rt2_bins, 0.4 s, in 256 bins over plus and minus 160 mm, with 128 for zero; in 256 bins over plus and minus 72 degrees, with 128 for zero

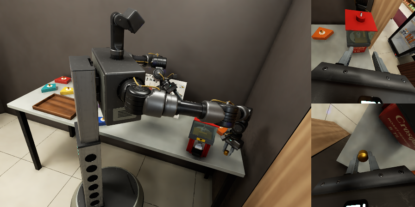R 639 -366 77, 0 0 -100, -16 99 0, 28. L 419 -67 290, 39 -72 -57, -88 -48 0, 57. Base. Camera -173 -840 841, 42 74 -52, 90 -42 13

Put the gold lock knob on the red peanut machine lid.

0 139 130 179 134 122 150 255 128 128 128 128 128 128 122 128 128 128
